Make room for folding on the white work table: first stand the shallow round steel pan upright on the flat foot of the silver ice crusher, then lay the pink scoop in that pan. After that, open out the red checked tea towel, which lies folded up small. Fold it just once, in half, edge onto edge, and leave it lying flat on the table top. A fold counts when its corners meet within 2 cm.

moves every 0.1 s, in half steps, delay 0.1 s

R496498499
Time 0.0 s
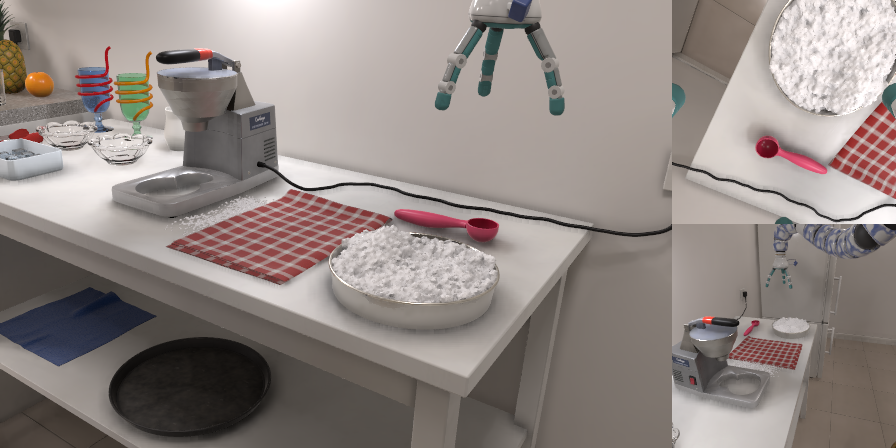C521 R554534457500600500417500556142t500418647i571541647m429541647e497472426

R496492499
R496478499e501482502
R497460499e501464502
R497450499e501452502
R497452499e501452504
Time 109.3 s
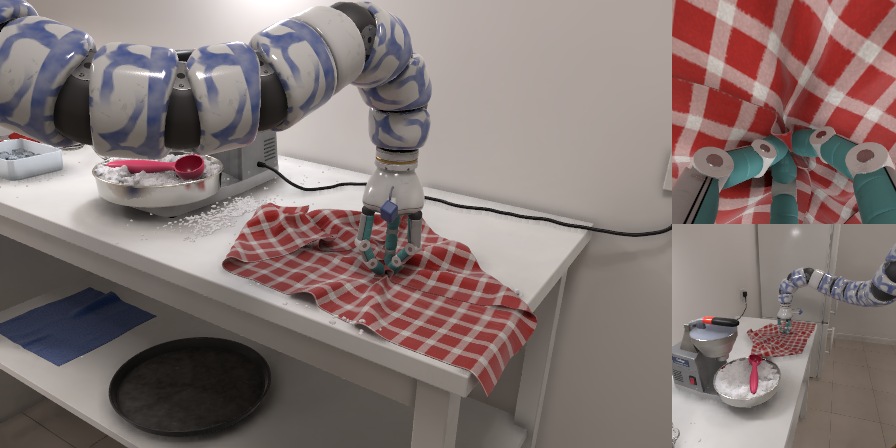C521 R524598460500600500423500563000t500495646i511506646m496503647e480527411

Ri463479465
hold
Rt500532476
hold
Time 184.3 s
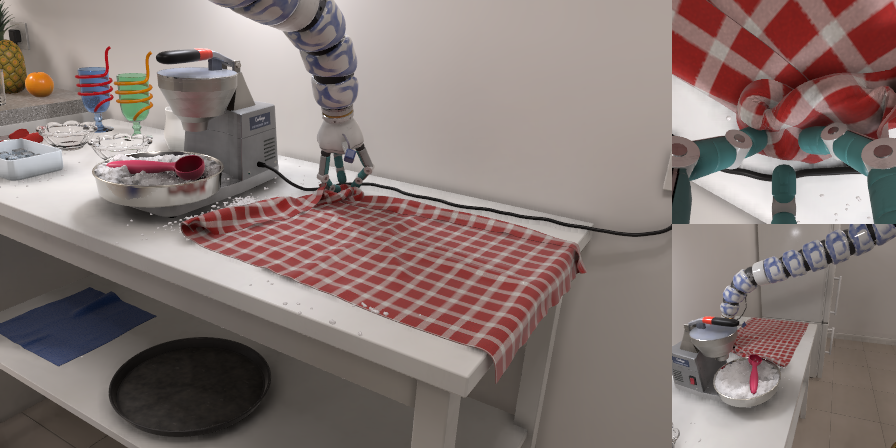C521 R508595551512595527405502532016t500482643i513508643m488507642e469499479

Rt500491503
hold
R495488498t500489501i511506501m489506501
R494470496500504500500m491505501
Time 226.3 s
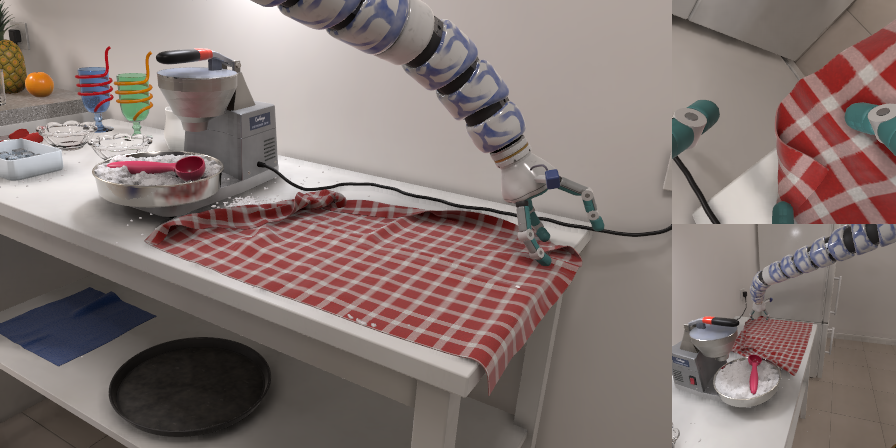C521 R595594482556581483423558525102t500442647i549528646m446530646e503505466

Ri513512499m503504501e495512498
Re495512498
hold
Ri510512498m503503501
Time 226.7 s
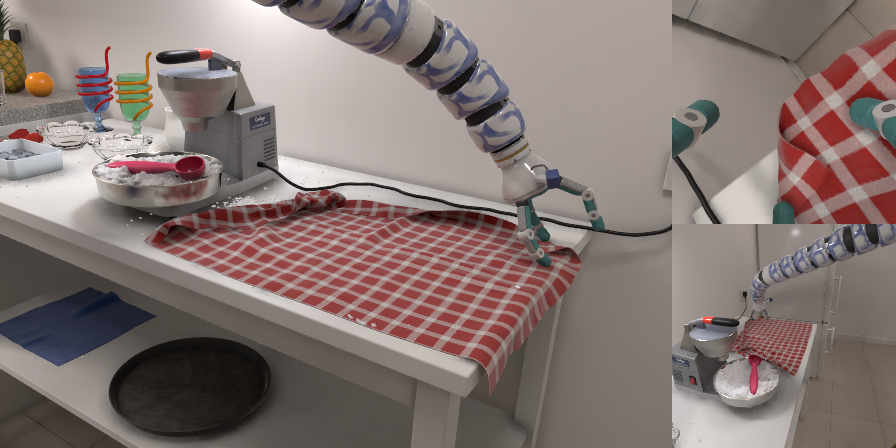C521 R595594482556581483423558525104t500442647i553529647m447530646e503505466

R495510491i509512498m503503501
Rm504503501
Ri508512498
Ri507512498
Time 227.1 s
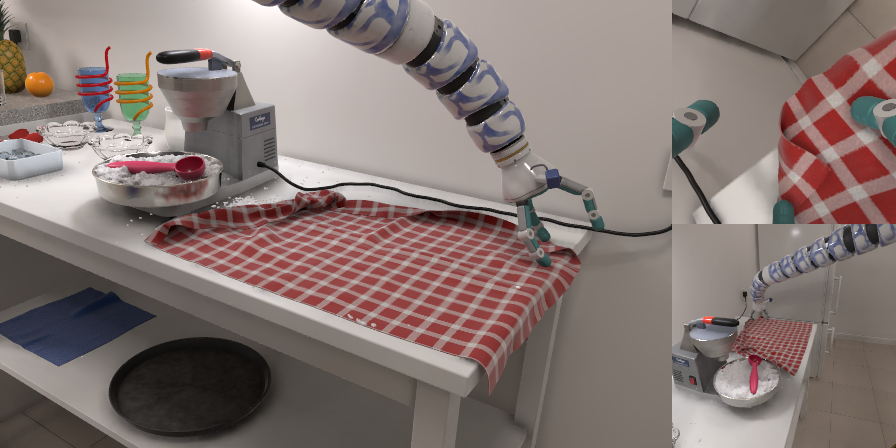C521 R595594482556581483423558525103t500442647i553529647m448530647e503505466

Rm504504500
hold
Ri506513499
hold
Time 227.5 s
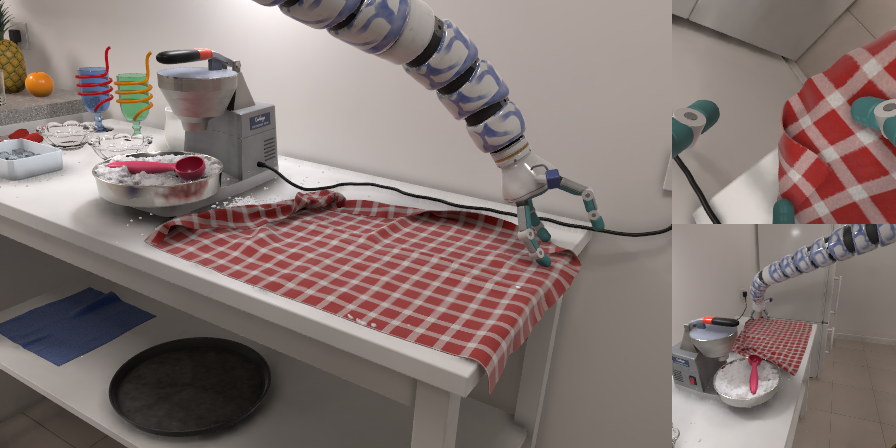C521 R595594482556581483423558525103t500442647i553529646m449529647e503505466

Ri506513499
Ri506513499
Ri506513499
hold
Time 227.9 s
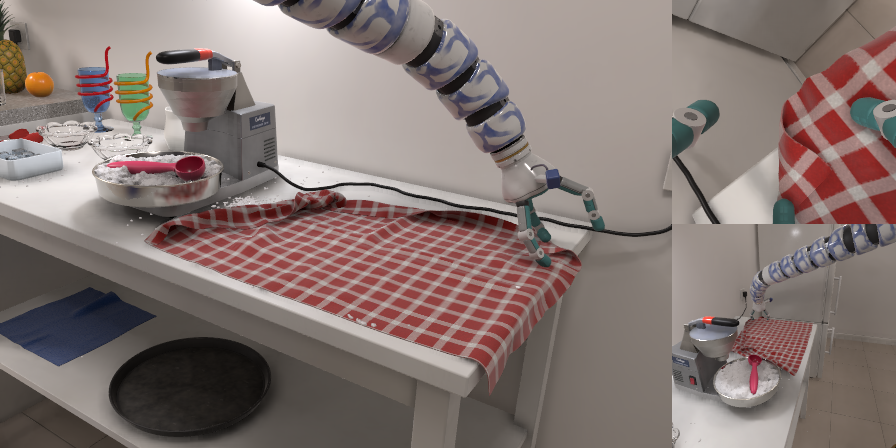C521 R595594482556581483423558525102t500442647i552529646m449529647e503505466

Ri505513499
hold
hold
hold
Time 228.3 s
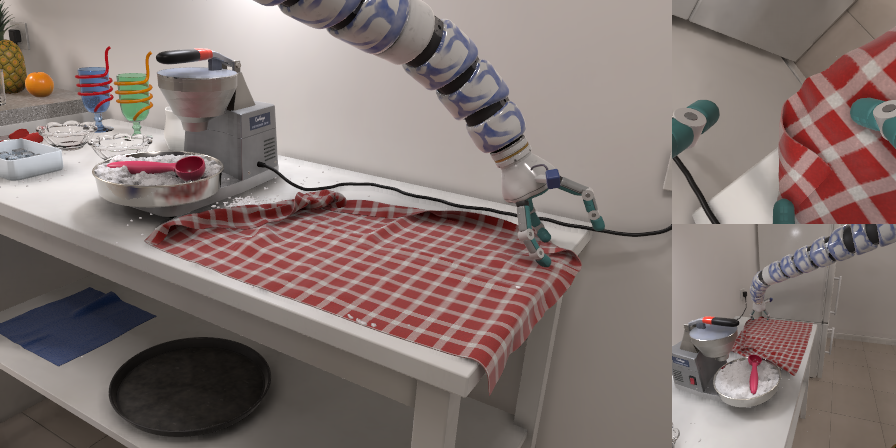C521 R595594482556581483423558525102t500442647i552529646m449529647e503505466

Ri505513499m503505500
hold
Ri504513499
hold
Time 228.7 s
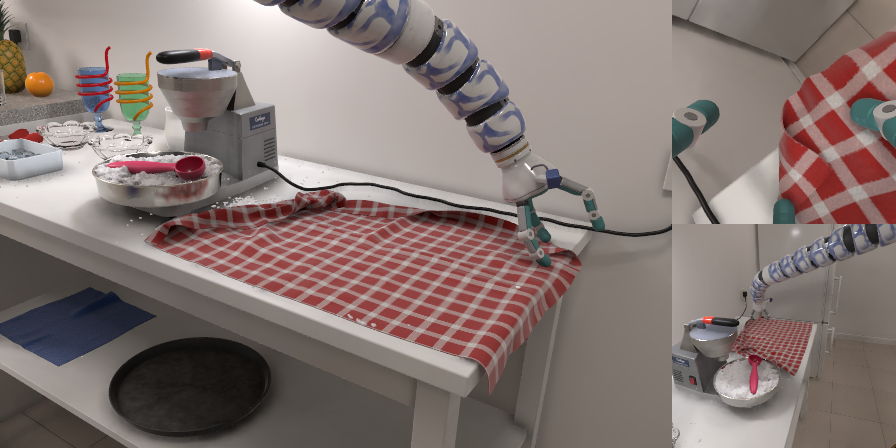C521 R595594482556581483423558525102t500441647i552529646m449529647e503505466

Rm502505500
Ri504513499
hold
hold
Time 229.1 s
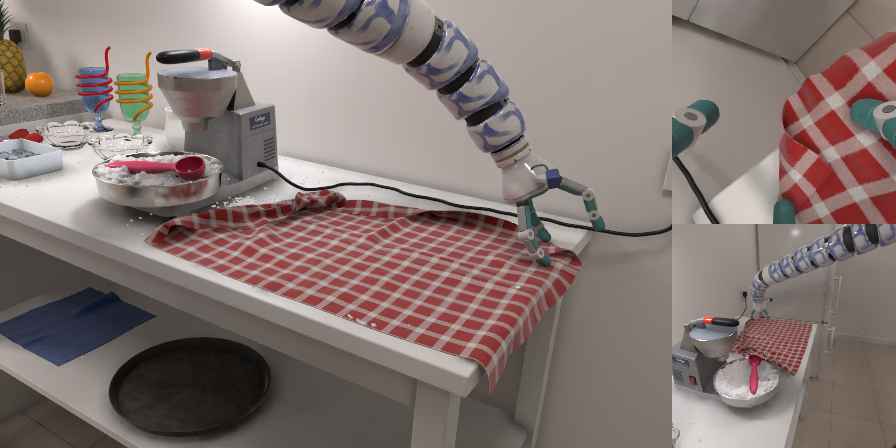C521 R595594482556581483423558525102t500441647i552530646m449530647e503505466

hold
hold
Ri504513499
hold
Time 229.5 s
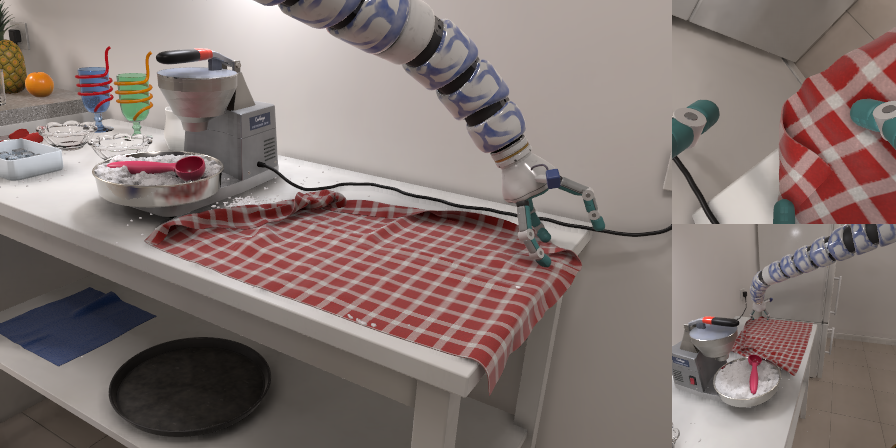C521 R595594482556581483423558525102t500441647i552530646m449530647e503505466

hold
hold
hold
hold
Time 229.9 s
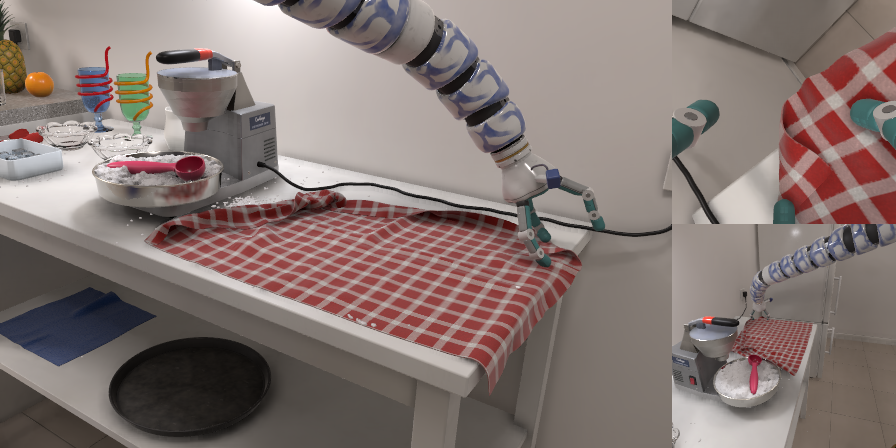C521 R595594482556581483423558525102t500441647i552530646m449530647e503505466

hold
Ri503513500
hold
hold
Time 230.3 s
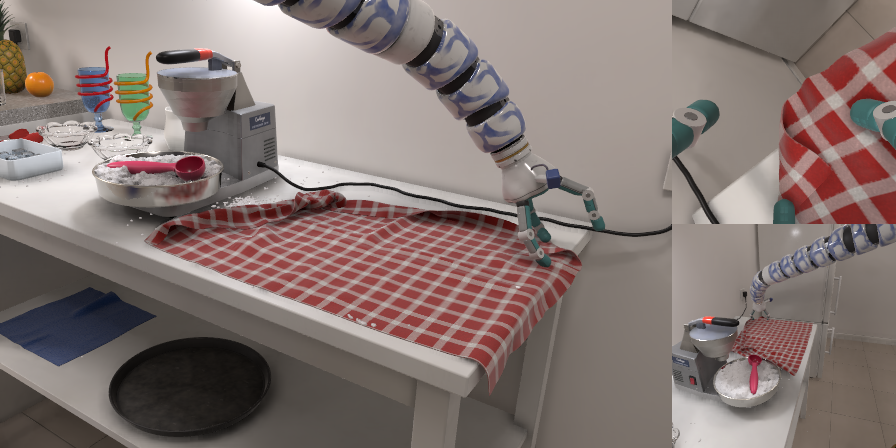C521 R595594482556581483423558525102t500441647i551530647m449530647e503505466

Rm502504500
Ri504513499
hold
Rm501504500
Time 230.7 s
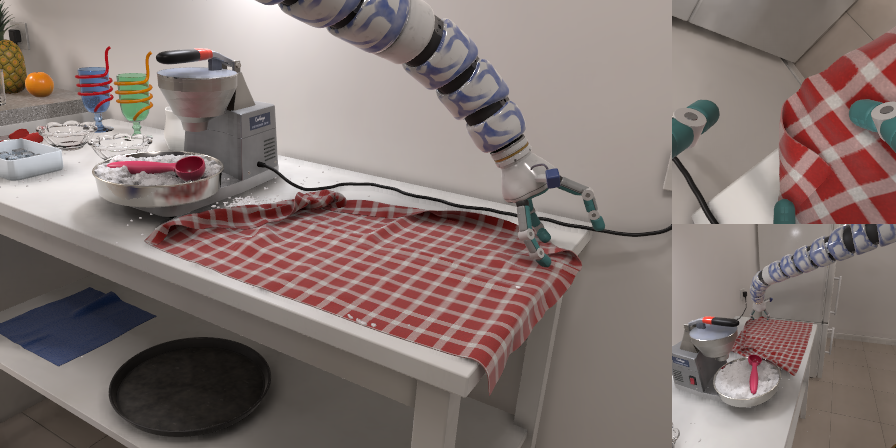C521 R595594482556581482423558525102t500441647i551530647m449530646e503505467

Ri504513498
hold
hold
hold
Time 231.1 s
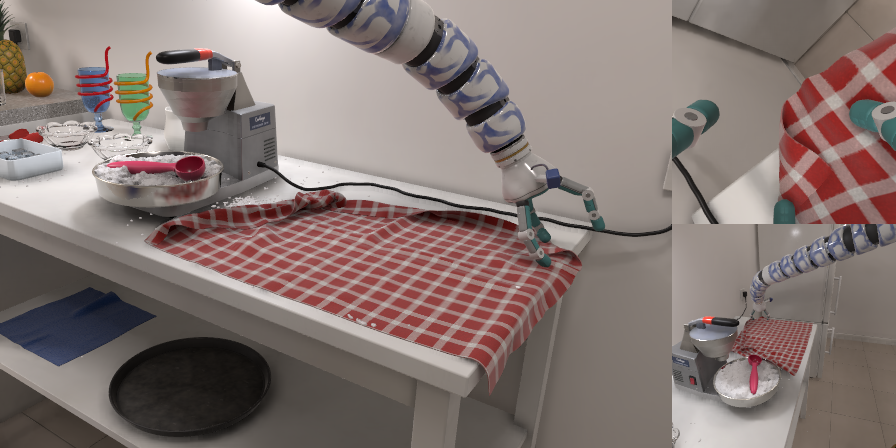C521 R595594482556581483423558525102t500441647i551530646m449530646e503505466

hold
hold
hold
hold
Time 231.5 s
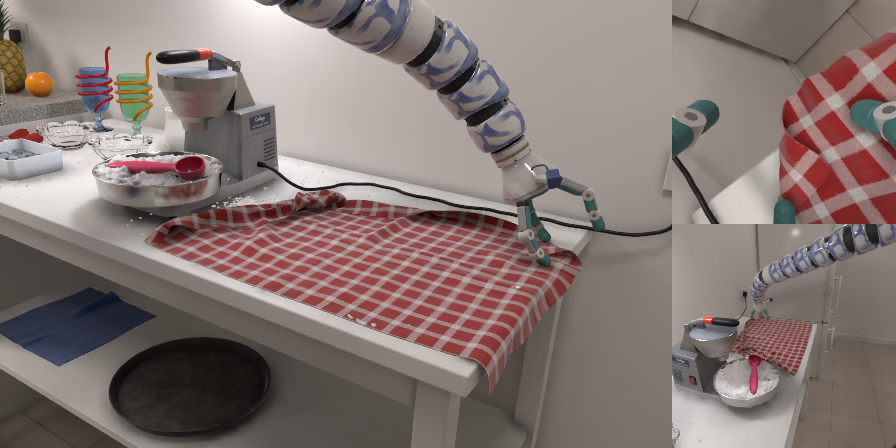C521 R595594482556581483423558525102t500441647i551530646m449530646e503505466

hold
hold
hold
hold
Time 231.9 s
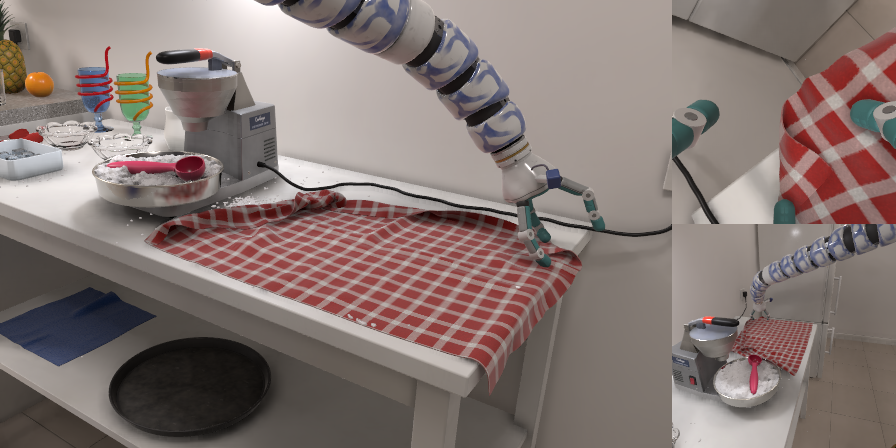C521 R595594482556581483423558525102t500441647i551530646m449530646e503505466

Rm500503501
Ri503512500
hold
hold
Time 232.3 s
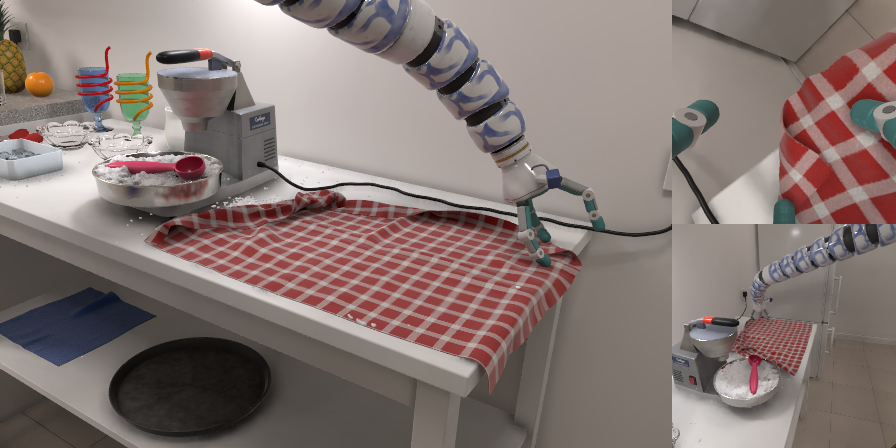C521 R595594482556581483423558525102t500441647i551530646m449529647e503505466

hold
hold
hold
Rm500504500
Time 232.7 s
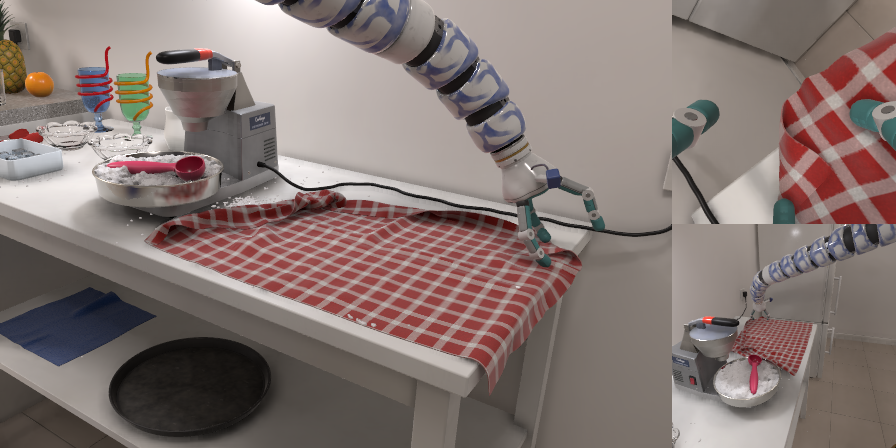C521 R595594482556581483423558525102t500441647i551530647m449529647e503505466

hold
hold
Ri503512499
hold
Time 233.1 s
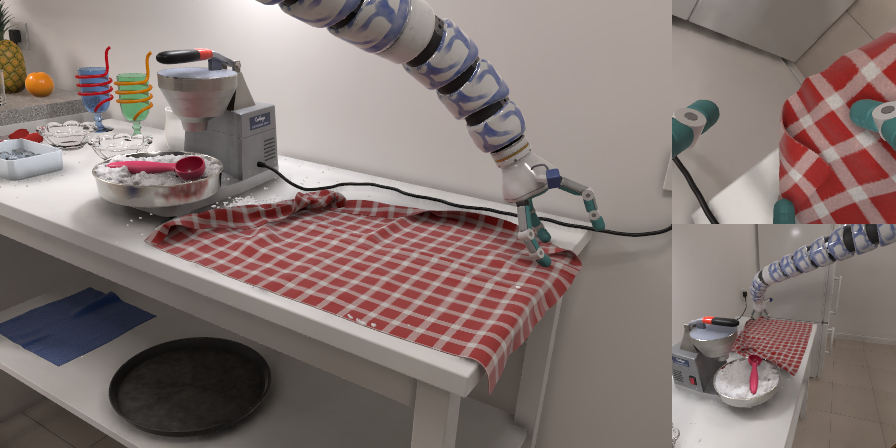C521 R595594482556581483423558525102t500441647i551530647m449529647e503505466

hold
hold
hold
hold
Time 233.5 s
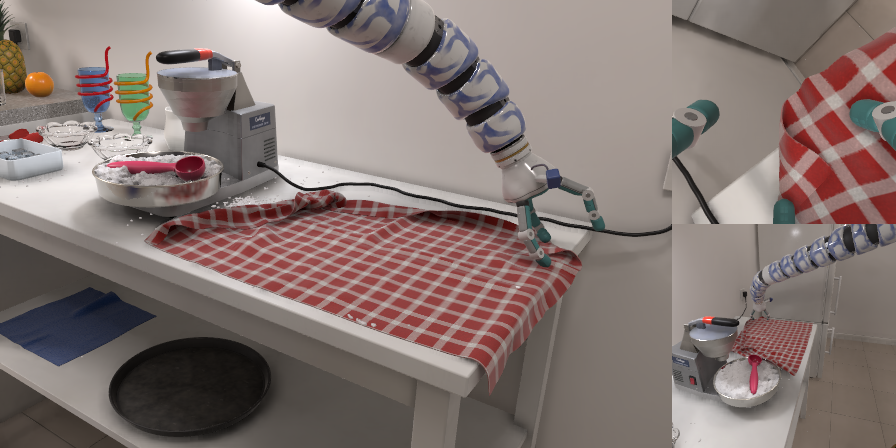C521 R595594482556581483423558525102t500441647i551530647m449529647e503505466

Rm499504500
hold
hold
hold
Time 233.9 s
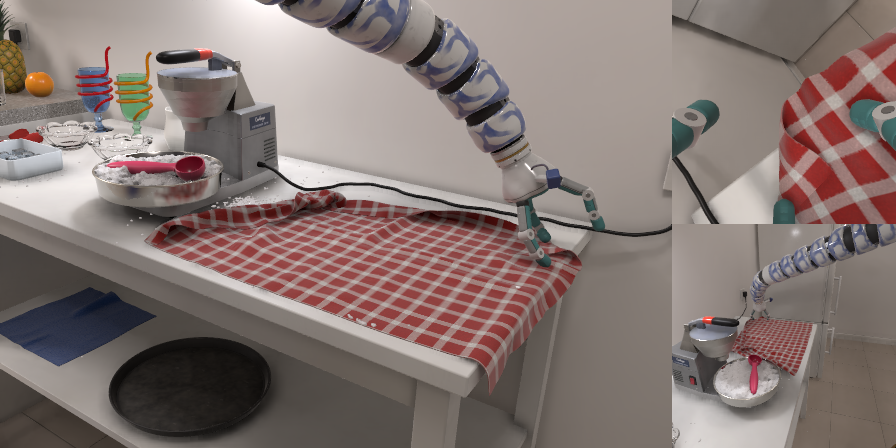C521 R595594482556581483423558525102t500441647i551530647m449529647e503505466

hold
hold
hold
hold
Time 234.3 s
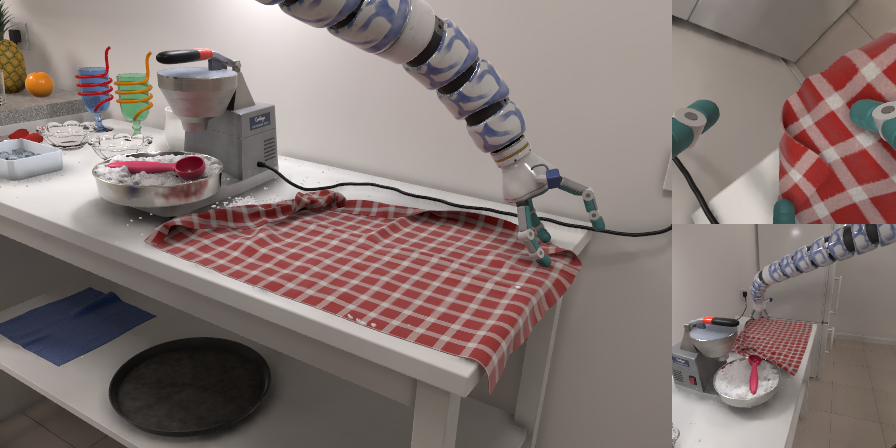C521 R595594482556581483423558525102t500441647i551530647m449529647e503505466

hold
Ri504512499
hold
hold
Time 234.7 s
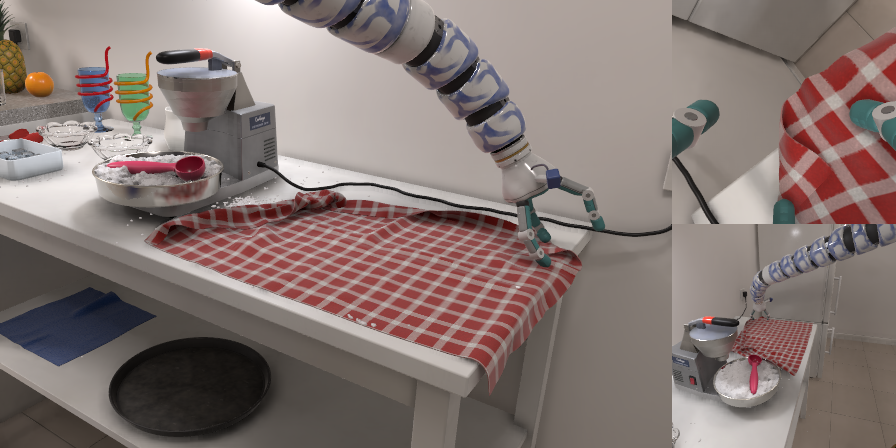C521 R595594482556581483423558525102t500441647i551530647m449529647e503505466

hold
hold
hold
hold
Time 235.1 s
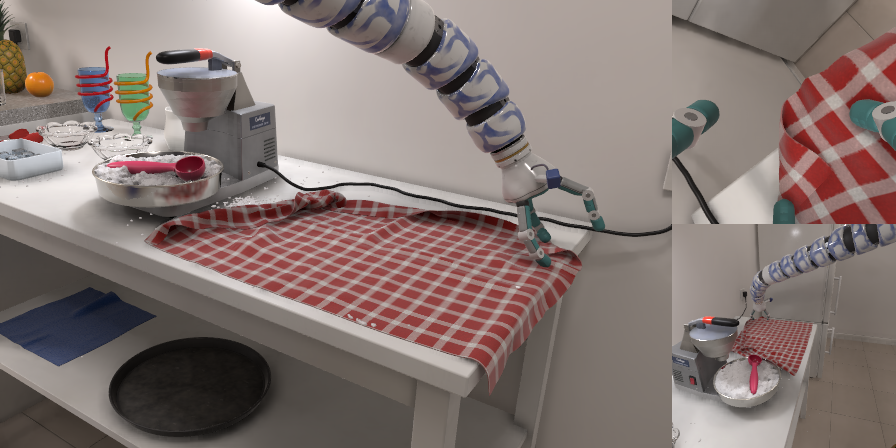C521 R595594482556581483423558525102t500441647i551530647m449529647e503505466

hold
hold
hold
hold
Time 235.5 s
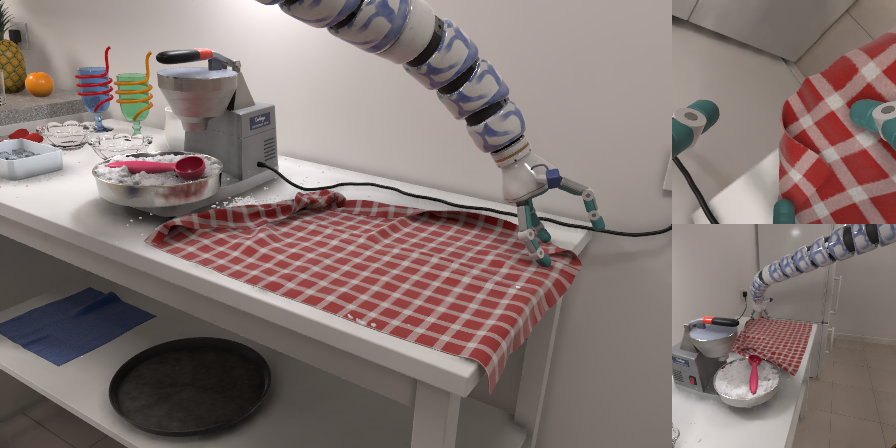C521 R595594482556581483423558525102t500441647i551530647m449529647e503505466

hold
hold
hold
hold
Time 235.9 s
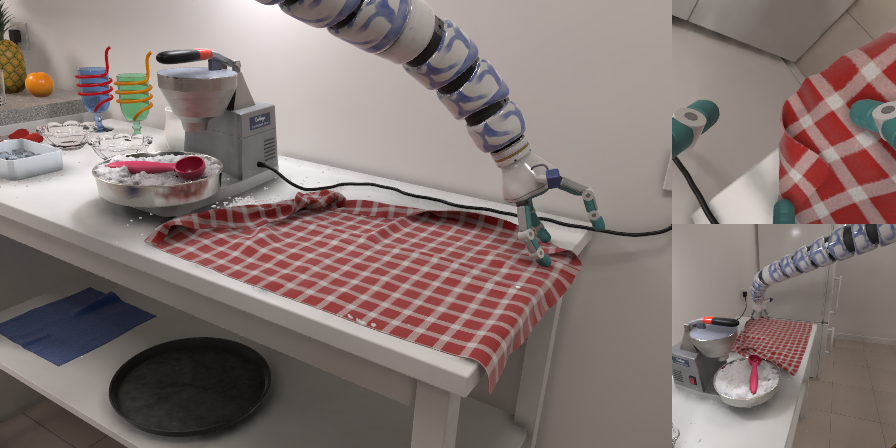C521 R595594482556581483423558525102t500441647i551530647m449529647e503505466

hold
hold
hold
hold
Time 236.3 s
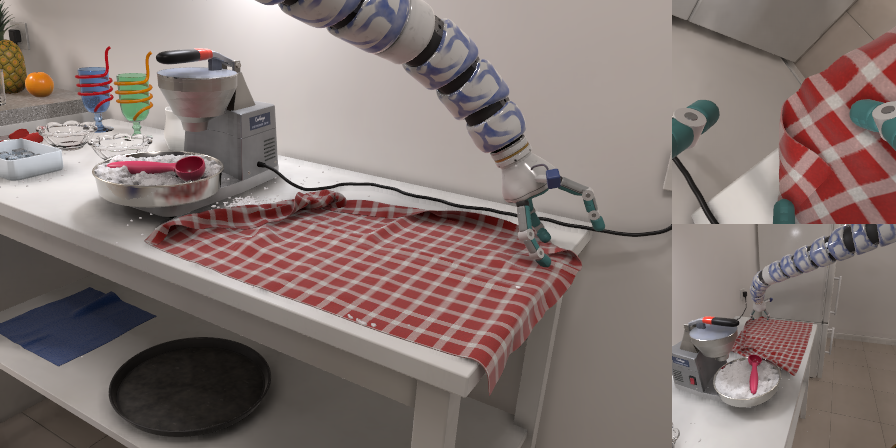C521 R595594482556581483423558525102t500441647i551530647m449529647e503505466

hold
hold
hold
hold
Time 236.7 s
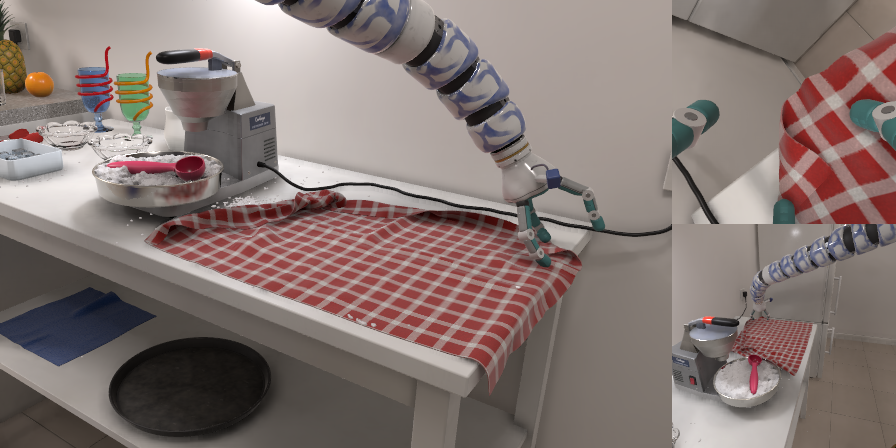C521 R595594482556581483423558525102t500441647i551530647m449529647e503505466

hold
hold
hold
hold
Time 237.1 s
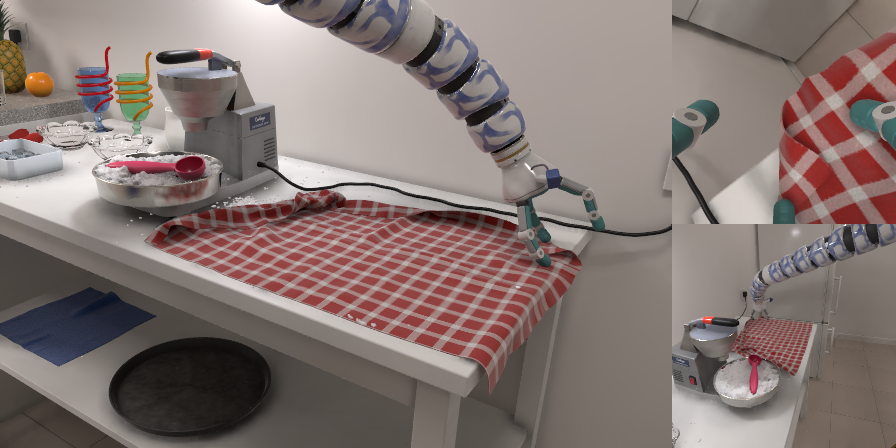C521 R595594482556581483423558525102t500441647i551530647m449529647e503505466

hold
hold
hold
hold
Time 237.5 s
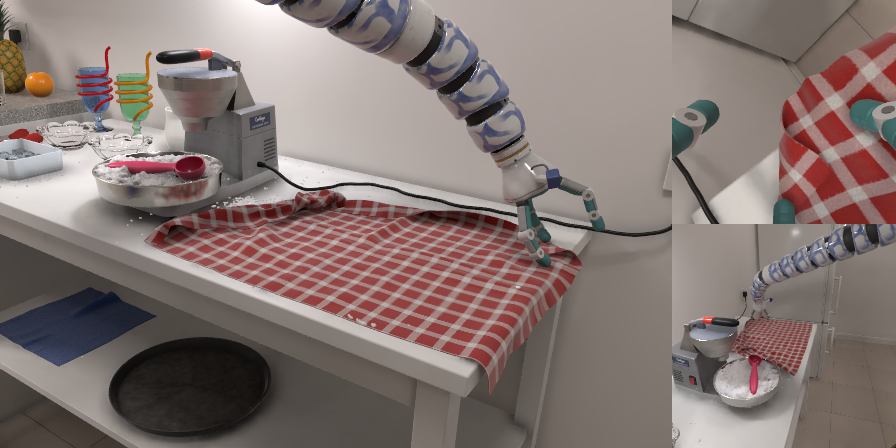C521 R595594482556581483423558525102t500441647i551530647m449529647e503505466

Ri504511498
R494506494499500498500
R489498491e475546471
R483488489m499505500e467552465
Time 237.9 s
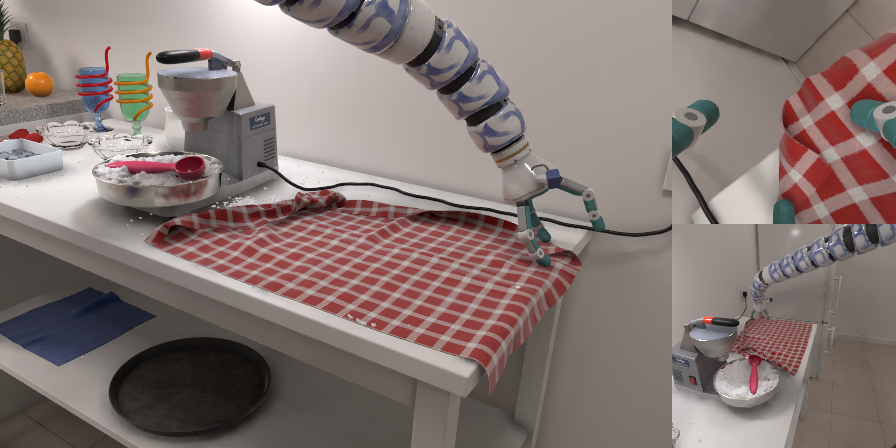C521 R595594482556581483423558525102t500441647i551531646m449529647e502507465

R479482488i503508500
R477478489
R467474484502502499500i499503501m500499500
R452476478i498493501m500496500
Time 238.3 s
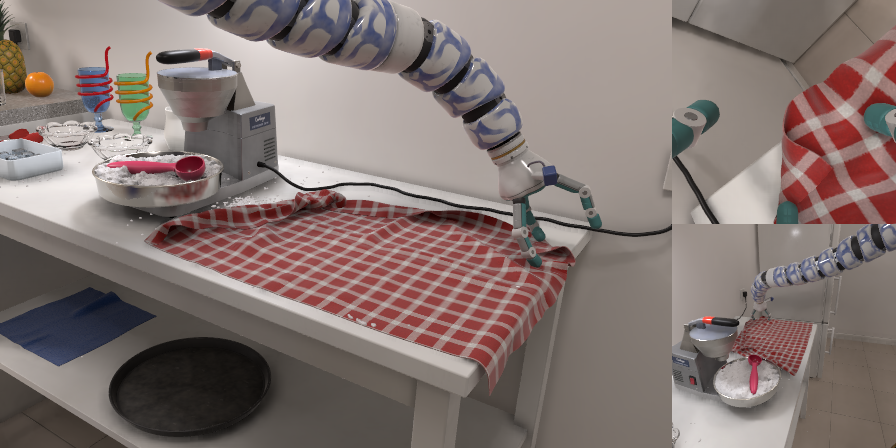C521 R592591480556581483423558525109t500442647i554540646m448534647e495515461

R443474471503506501500i497490501m501496500
R433482466506514506500
R429486465511524513500
R426492469515532520500i499498500
